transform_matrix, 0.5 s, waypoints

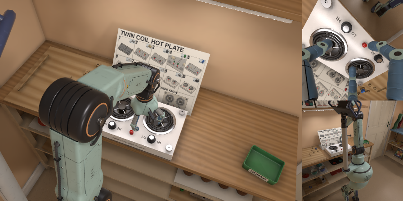R 340 -38 169, 0 -1 -100, -25 97 -1, 78, tips 0 -53 146, 38 22 147, -38 22 147. Base. Camera -177 -218 1030, 57 17 -80, 35 -94 5
matrix: -0.969 -0.249 0.004 0.340 -0.249 0.969 -0.009 -0.038 -0.002 -0.010 -1.000 0.169; gripper: 0.078; thumb: 0.000 -0.053 0.146; index: 0.038 0.022 0.147; middle: -0.038 0.022 0.147
base: 0.000 0.000 0.000

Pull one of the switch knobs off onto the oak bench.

matrix: -0.931 -0.366 0.004 0.327 -0.366 0.931 0.005 0.082 -0.006 0.003 -1.000 0.130; gripper: 0.047; thumb: 0.000 -0.032 0.146; index: 0.026 0.015 0.147; middle: -0.026 0.015 0.147
